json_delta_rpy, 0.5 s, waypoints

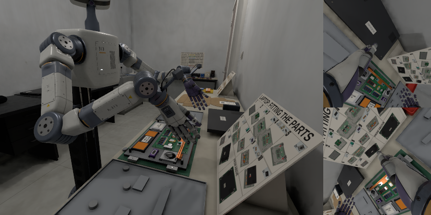R 600 -146 174, 25 92 -30, 52 -39 -76, 28, tips 55 104 74, 26 140 102, 5 153 102, -18 145 97, -40 123 85. L 595 163 174, 29 -91 -31, -50 -42 76, 29, tips 56 -104 74, 27 -143 97, 4 -153 102, -17 -144 98, -40 -123 85. Base. Camera 694 -720 380, -32 90 -30, 94 34 3

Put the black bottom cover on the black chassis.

{"right": {"position": {"x": 0.5, "y": 1.8, "z": -0.1}, "rotation": {"roll": -0.1, "pitch": 0.0, "yaw": 0.0}, "thumb": {"thumb_x": -0.4, "thumb_y": 0.1, "thumb_z": 0.1}, "index": {"index_x": 0.5, "index_y": 2.7, "index_z": -3.6}, "middle": {"middle_x": 0.1, "middle_y": -0.4, "middle_z": 0.0}, "ring": {"ring_x": -0.1, "ring_y": -0.6, "ring_z": 0.4}, "little": {"little_x": 0.0, "little_y": 0.1, "little_z": -0.1}}, "left": {"position": {"x": 0.7, "y": 1.8, "z": -0.6}, "rotation": {"roll": -0.1, "pitch": 0.0, "yaw": 0.0}, "thumb": {"thumb_x": 0.6, "thumb_y": -0.1, "thumb_z": -0.3}, "index": {"index_x": 0.1, "index_y": 0.0, "index_z": 0.0}, "middle": {"middle_x": 0.4, "middle_y": 0.4, "middle_z": 0.2}, "ring": {"ring_x": 0.1, "ring_y": -0.2, "ring_z": -0.2}, "little": {"little_x": -0.4, "little_y": 0.8, "little_z": 0.6}}, "base": {"forward": -3.4, "left": 136.0, "turn_left": 0.0}}
